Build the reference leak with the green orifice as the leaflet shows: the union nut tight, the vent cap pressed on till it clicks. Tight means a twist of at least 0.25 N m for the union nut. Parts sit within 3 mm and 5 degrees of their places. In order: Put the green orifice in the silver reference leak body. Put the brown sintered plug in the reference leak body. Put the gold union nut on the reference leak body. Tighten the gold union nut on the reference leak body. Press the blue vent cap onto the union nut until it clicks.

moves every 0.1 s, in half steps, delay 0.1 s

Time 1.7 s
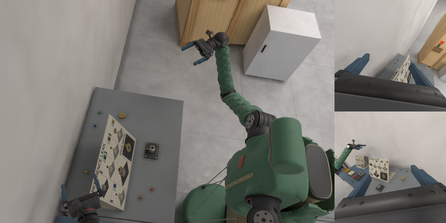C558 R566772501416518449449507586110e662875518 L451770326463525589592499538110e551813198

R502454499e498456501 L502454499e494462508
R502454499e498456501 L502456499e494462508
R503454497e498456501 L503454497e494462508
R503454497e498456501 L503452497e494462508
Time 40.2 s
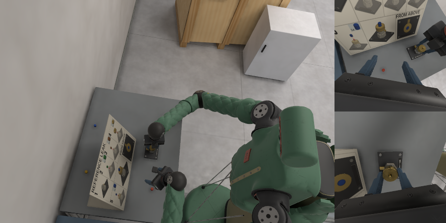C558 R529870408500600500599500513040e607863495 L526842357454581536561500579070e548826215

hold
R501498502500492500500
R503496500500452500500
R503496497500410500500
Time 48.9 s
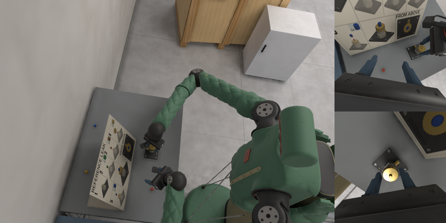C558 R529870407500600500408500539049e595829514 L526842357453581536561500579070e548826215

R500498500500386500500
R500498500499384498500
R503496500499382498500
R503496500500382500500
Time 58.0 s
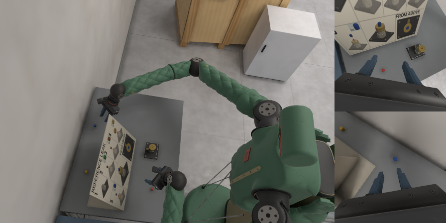C558 R449867447463586465433501574036e585814514 L526842357454581536561500579070e549826215

R456508480
R478502484
R491500489
hold
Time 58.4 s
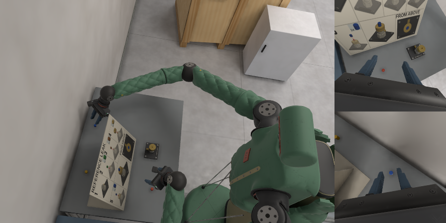C558 R440869444463586465432501574036e579815509 L526842357453581536561500579070e549826215

hold
hold
R503508497
R503520497501500502494
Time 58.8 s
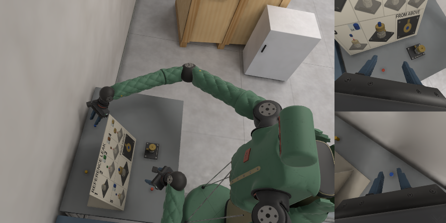C558 R440870443463586465432501574036e579815509 L526842357453581536561500579070e549826215

R503534497
R503540497500502500490
R504538499
R503530497
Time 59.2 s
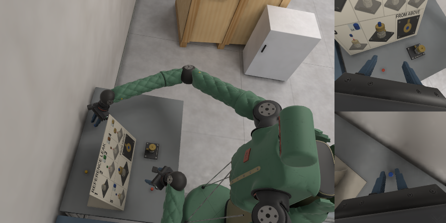C558 R440878443463586465433501574026e580819507 L526842357454581536561500579070e549826215

R502518499
R502508499501500502500
R503500500
R503498500500500500497
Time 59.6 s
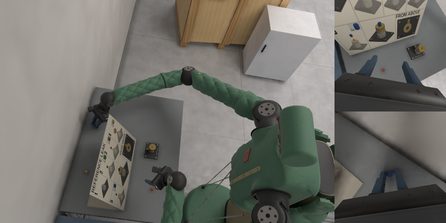C558 R440881443462586466433500574026e580820507 L526842357453581536561500579070e549826215

R503496500
hold
hold
R502496499
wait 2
R502496499500500500477
hold
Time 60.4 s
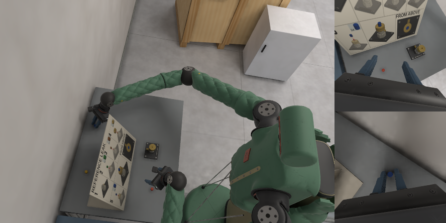C558 R440881443462586465433501574023e580820507 L526842357453581536561500579070e549826215

hold
hold
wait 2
R506488500
R508472503
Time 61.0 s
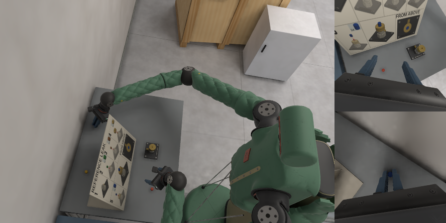C558 R440881443463586465433501574013e580820507 L526842357453581536561500579070e549826215

R532454512
R571442524500502500500
R603440527500504500500
R615444517498508501500e575472565
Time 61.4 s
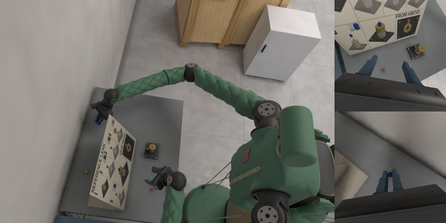C558 R450872447462586466434500575013e590815518 L526842357454581537561500579070e549826215

R620452505500510500500
R621460493499512498500
R622468482499514498500
R624472472499514498500
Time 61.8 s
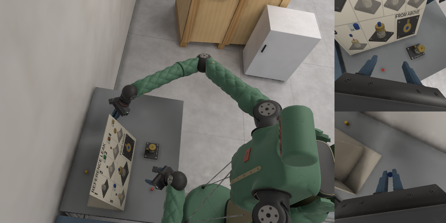C558 R475863447459586469440500580013e608809530 L527842357453581536561500579070e549826215

R623474465499514498500
R621478459499514498500
R621482451502514499500e544490520
R616486445502514499500
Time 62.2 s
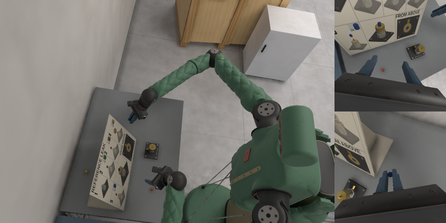C558 R500858440456586474449500586013e622806537 L527842357453581536561500579070e549826215

R611492436499514498500
R606498427499514498500
R590504417500514500500
R568512410500514500500e457544471
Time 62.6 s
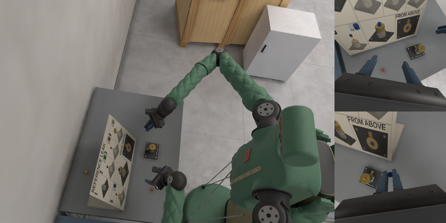C558 R523857426453586478459500591013e625810537 L527842357453581536561500579070e549826215

R542518414502514499500
R515518426502512499500
R497516447500510500500
R492508470500506500500
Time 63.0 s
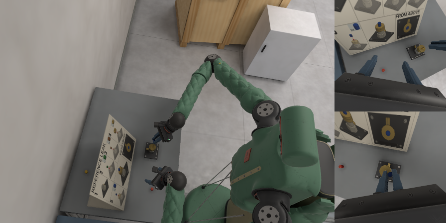C558 R529861410452586483468500595013e614820529 L526842357454581536561500579070e548826216

R495502485500504500500
hold
hold
hold
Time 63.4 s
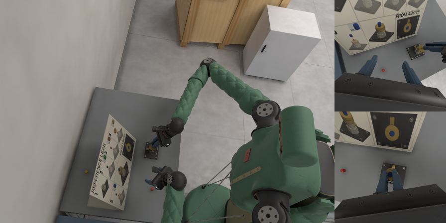C558 R528862408451586485470500596013e612821528 L526842357453581536561500579070e548826215

hold
R500500497
R500504497
R502508499
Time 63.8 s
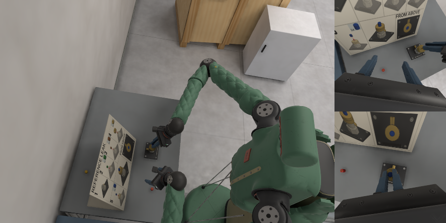C558 R528863407451586484470500595013e612822527 L526842357454581536561500579070e549826215

R502508499
R502506499
R502506499
R502508499
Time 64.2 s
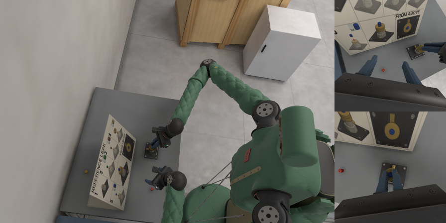C558 R528865407451586484470500595013e613823527 L526842357453581536561500579070e549826215

R502508499
R502506499
R502510499
R502512499
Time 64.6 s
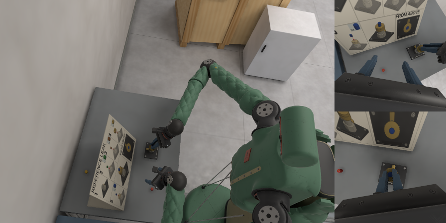C558 R528866407451586484470500595013e613823527 L527842357453581536561500579070e549826215

hold
hold
R502502499
R502494499
hold
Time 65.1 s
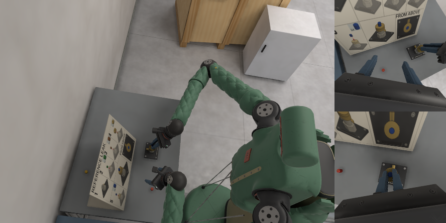C558 R528866407451586484470500595013e613823527 L526842357454581536561500579070e549826215

R502492499
hold
hold
hold
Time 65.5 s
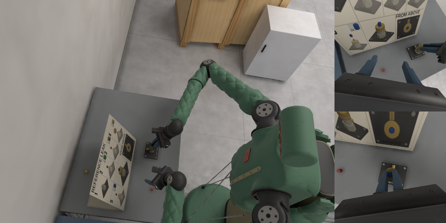C558 R528866407452586484470500595013e613823527 L526842357453581536561500579070e548826215

R502496499500500500500
hold
hold
hold
R502498499
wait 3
R502498499500500500511
hold
hold
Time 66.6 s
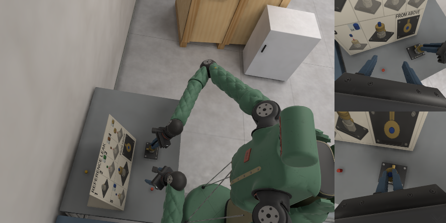C558 R528866407452586484470500595014e613823527 L526842357453581536561500579070e549826215

hold
hold
hold
R502478499500500500508
R504454499498500501524
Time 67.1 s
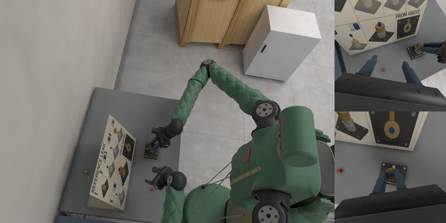C558 R528864407452586484470501595032e612823527 L526842357453581536561500579070e549826215

R510424499
R516404500500500500516
R521398500e479454510
R527402498500500500516
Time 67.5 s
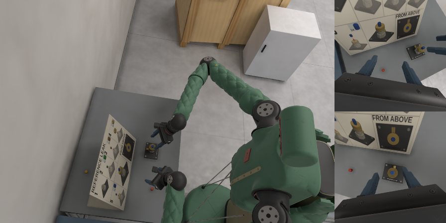C558 R530847408451586484470501595064e610816529 L526842357453581536561500579070e549826215

R527422498
R523440499
R514460501
R510476499
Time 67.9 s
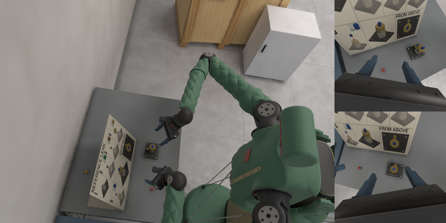C558 R535834408451586484470501595080e609810530 L526842357453581536561500579070e549826215

hold
hold
R502498499
hold
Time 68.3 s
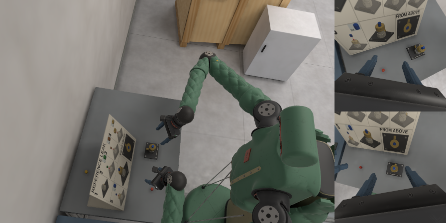C558 R535833408451586484470501595080e608810530 L526842357454581536561500579070e549826215

hold
hold
hold
hold
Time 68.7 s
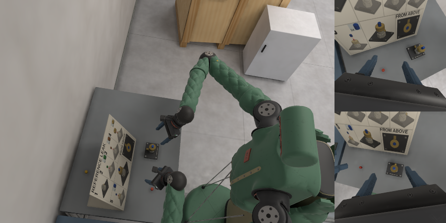C558 R535833408451586484470501595080e608810530 L526842357453581536561500579070e549826215

hold
hold
hold
hold
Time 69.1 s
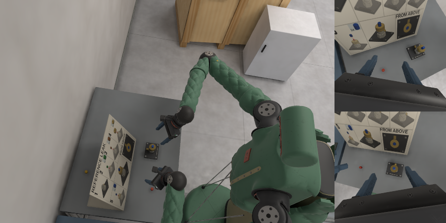C558 R535833408451586484470501595080e608810530 L526842357453581536561500579070e549826215

done
